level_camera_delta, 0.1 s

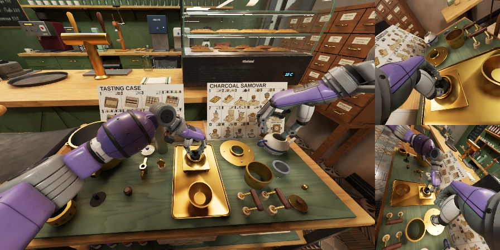R 237 217 261, 0 100 0, -85 0 53, 31, tips 15 24 124, 24 70 125, 6 70 125, -10 40 67. L 30 398 345, 2 100 -1, -95 2 -31, 22, tips 14 -29 124, 24 -66 125, 6 -65 125, -10 -40 61. Base. Head -8 37. Camera 479, 0 60 80, 100 0 0

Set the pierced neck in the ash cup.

R500500500500500500501t500499500i500500500m500500500r500500500 L500495500500500500501t500501500i500500500m501500500r500500504
